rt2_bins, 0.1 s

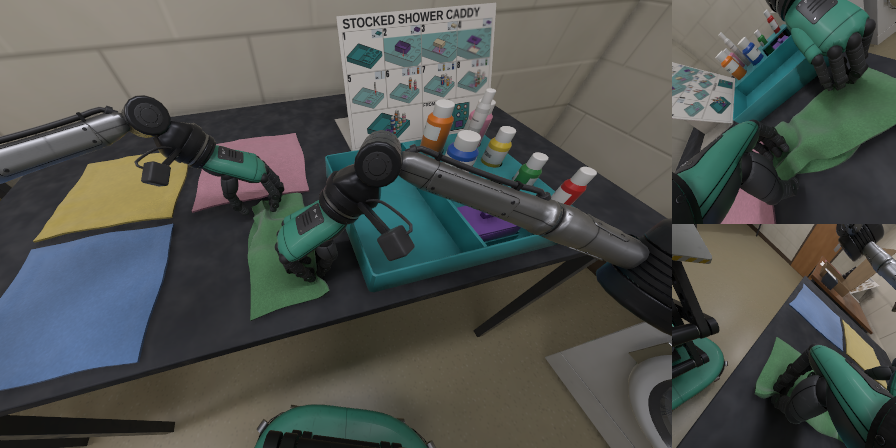R 371 78 26, 0 0 -100, -35 94 0, 1, tips 16 30 124, 21 46 124, 7 46 125, -13 47 122, -27 49 110. L 509 208 31, 0 0 -100, -34 94 0, 40, tips 15 -19 124, 21 -75 125, 4 -74 125, -13 -75 122, -28 -77 110. Base. Head 6 37. Camera 181 9 387, 64 8 -77, 10 -100 -2

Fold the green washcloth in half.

0 128 128 128 128 128 128 255 128 128 128 128 128 128 128 128 128 128 128 128 128 128 128 128 126 135 128 128 128 149 128 128 128 128 128 128 128 128 128 128 128 128 128 128 128 128 128 128 128 128
